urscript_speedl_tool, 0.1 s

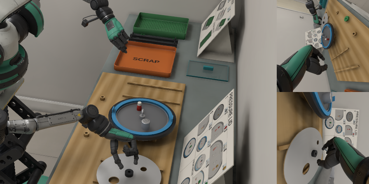R 30 1077 1198, 29 76 -58, 89 1 46, 24, tips 15 19 124, 15 74 125, 7 44 74, -10 40 66, -22 39 59. L -3 935 1767, 63 77 2, -6 2 100, 7, tips 15 -31 124, 15 -63 125, 7 -43 74, -10 -40 66, -21 -39 59. Base. Camera 1149, 3 55 84, 100 -6 0

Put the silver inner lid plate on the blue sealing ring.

speedl(in_tool([0.000, 0.000, 0.000, 0.00, 0.00, 0.00]), a=5) # right
rq_move(190) # right
set_thumb([0.000, 0.000, 0.000]) # right
set_index([0.000, 0.000, 0.000]) # right
set_middle([0.000, 0.000, 0.000]) # right
set_ring([0.000, 0.000, 0.000]) # right
set_little([0.000, 0.000, 0.000]) # right
speedl(in_tool([0.013, 0.041, -0.018, 0.02, -0.04, 0.12]), a=5) # left
rq_move(235) # left
set_thumb([0.000, 0.000, 0.000]) # left
set_index([0.000, 0.000, 0.000]) # left
set_middle([0.000, 0.000, 0.000]) # left
set_ring([0.000, 0.000, 0.000]) # left
set_little([0.000, 0.000, 0.000]) # left
set_base([0.000, 0.000, 0.00])
